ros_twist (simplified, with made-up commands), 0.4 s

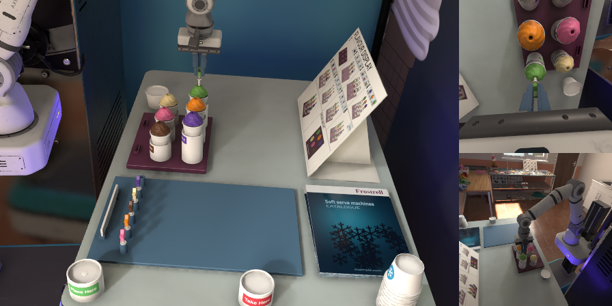R 581 53 193, 2 18 -98, -99 14 0, 7. Camera 496 -1275 853, 11 81 -57, 99 -10 6

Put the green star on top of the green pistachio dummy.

twist: {linear: {x: 0.000, y: 0.000, z: -0.025}, angular: {x: 0.00, y: 0.00, z: 0.00}}
gripper: {position: 0.000}
